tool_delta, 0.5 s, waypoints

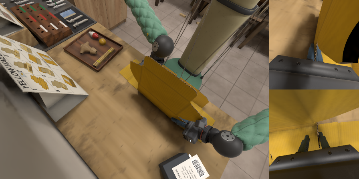R 85 569 334, -23 93 -29, -78 1 63, 34. L 216 582 151, -61 57 55, 67 0 74, 3. Base. Camera 612, 4 89 46, 100 -5 0

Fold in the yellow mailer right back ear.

R516461506498493504499 L499499500501500500497 B500500500
